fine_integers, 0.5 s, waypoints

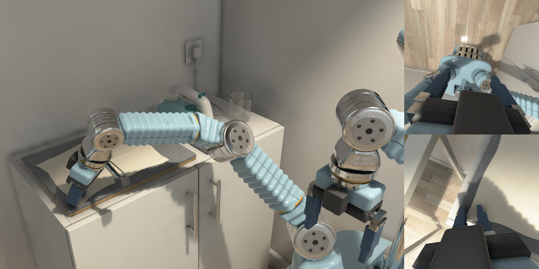R 541 -573 839, 25 -39 -89, -83 -56 2, 27. L 312 -19 957, 0 0 -100, 0 -100 0, 94. Camera 816 200 1428, -58 -66 -48, -75 66 0
54066,-57260,83918,25120,-13274,6030,2663,31171,-1939,95681,-31408,11,27,9400

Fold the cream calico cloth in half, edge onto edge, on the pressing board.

54059,-57401,83566,25164,-13264,5926,2664,31233,-1974,95654,-31416,3,22,9400
